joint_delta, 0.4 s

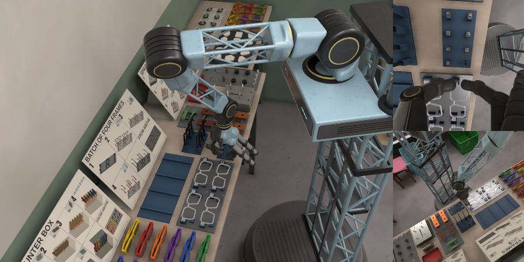R joints -5 81 -25 129 -43 -38 -120, 375 -150 52, 0 0 -100, -92 38 0, 9, tips 0 -17 158, 30 125 157, 0 15 161, -30 125 157. Torso joints 857. Camera 532 1026 1390, -3 -71 -71, -99 11 -7

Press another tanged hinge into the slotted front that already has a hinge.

R543534463500480450467499t500500500i500500500m500499500r500500500
